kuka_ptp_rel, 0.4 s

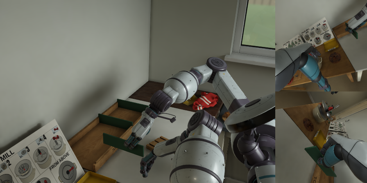R joints -11 120 58 129 85 -41 -10, 673 -158 971, 48 -15 -86, 28 96 -1, 2, tips 21 47 153, 29 69 155, 6 69 155. L joints 147 59 -62 144 95 -105 84, 471 164 1089, -1 0 -100, -100 0 1, 119, tips 21 14 152, 30 -130 154, 6 -130 154. Torso joints 252. Base. Camera 387 1056 1803, 19 -89 -41, -98 -22 1

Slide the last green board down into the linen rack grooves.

R: PTP_REL {A1 -4.90, A2 7.48, A3 1.37, A4 -11.58, A5 6.99, A6 3.83, A7 -10.25}
R: GRIP(0.4)
L: PTP_REL {A1 0.15, A2 -0.03, A3 0.09, A4 -0.11, A5 0.14, A6 -0.08, A7 -0.05}
SET_torso({t1 -1.3})
